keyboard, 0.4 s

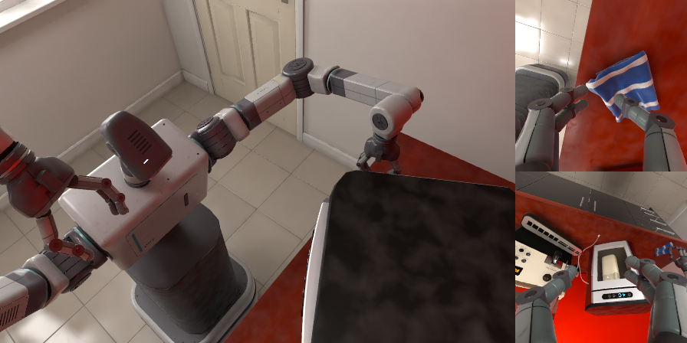R -301 506 300, 47 87 -18, 36 0 93, 69, tips 0 -44 146, 12 43 146, -12 43 147. L 268 888 668, 3 100 -1, 89 -3 -45, 37, tips 0 27 145, 12 -26 146, -12 -26 146. Camera 1868, -7 78 62, 100 9 0

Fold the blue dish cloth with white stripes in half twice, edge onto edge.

L> a3 f12 w1 q23 l1
